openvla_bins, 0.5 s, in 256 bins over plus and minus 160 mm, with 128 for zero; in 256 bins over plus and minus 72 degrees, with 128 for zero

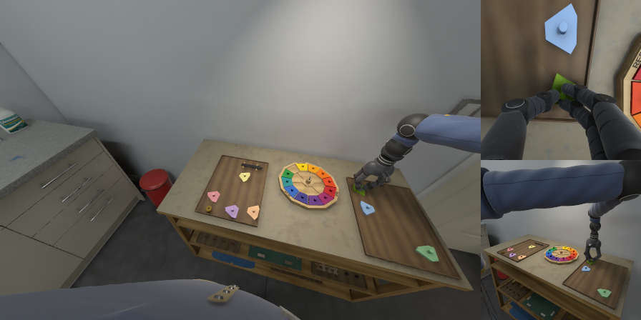R 621 133 813, 1 71 70, -96 -18 20, 0, tips 0 -14 176, 15 10 178, -15 7 177. Base. Camera 706, -1 -71 -70

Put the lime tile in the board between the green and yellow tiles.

127 109 109 128 128 128 1 128 128 128 128 128 128 128 128 128 128 128 128
